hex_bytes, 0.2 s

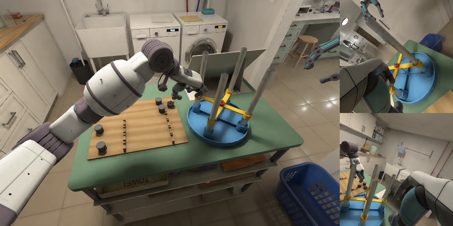R 490 265 452, -37 92 15, -49 -33 81, 41, tips 21 27 153, 30 88 155, 6 89 154. L 80 434 520, 1 97 26, -99 5 -15, 34, tips 23 -21 138, 24 -95 139, 8 -54 93. Base. Head 6 46. Camera 618, 0 72 70, 100 0 0

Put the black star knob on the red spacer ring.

800800800800800800A8C8008008008008008008008008007B68A084577780C5D1B91800800800800800800800800800800800800800800
